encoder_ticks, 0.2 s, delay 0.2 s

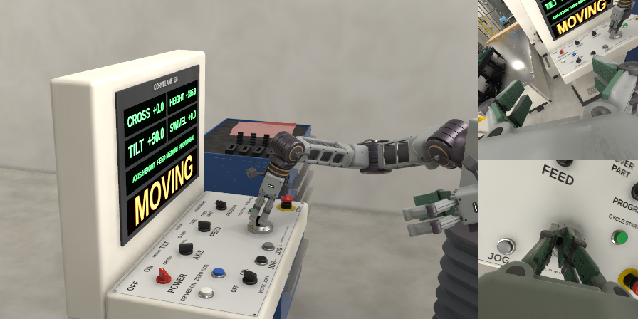R joints -30 63 38 118 -123 93 50, 440 -592 54, 24 -21 -95, -67 -74 0, 12. L joints 32 22 -19 138 -127 81 -1, 488 10 290, 54 -75 -39, -83 -54 -12, 112. Torso joints 362. Camera 1265 665 679, -49 -82 -29, -86 50 3
1712,2768,2479,3389,648,3109,2618,12,2407,2297,1828,3617,599,2970,2032,112,362

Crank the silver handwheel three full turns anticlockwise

1669,2699,2540,3444,628,3138,2594,6,2408,2297,1825,3617,597,2969,2032,112,362
